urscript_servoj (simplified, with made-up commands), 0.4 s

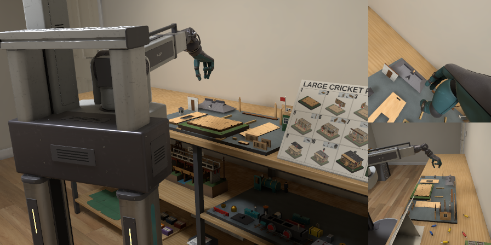R joints -3 95 112 -16 -61 25, 748 -1 213, 0 -2 -100, 94 -34 0, 33, tips 15 22 122, 24 70 123, 6 70 123, -8 31 78, -18 32 71. Torso joints 715. Base. Camera -1090 -762 550, 87 41 -27, 42 -91 -5
servoj([-0.0440, 1.6524, 0.112, -0.2825, -1.0622, 0.4434])
rq_move(165)
set_thumb([0.015, 0.022, 0.122])
set_index([0.024, 0.070, 0.123])
set_middle([0.006, 0.070, 0.123])
set_ring([-0.008, 0.031, 0.078])
set_little([-0.018, 0.032, 0.071])
set_torso([0.715])
set_base([0.000, 0.000, 0.0000])

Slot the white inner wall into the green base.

servoj([-0.1568, 1.6282, 0.181, -0.3642, -1.0797, 0.6251])
rq_move(203)
set_thumb([0.016, 0.033, 0.120])
set_index([0.023, 0.062, 0.123])
set_middle([0.006, 0.064, 0.122])
set_ring([-0.009, 0.031, 0.077])
set_little([-0.018, 0.032, 0.070])
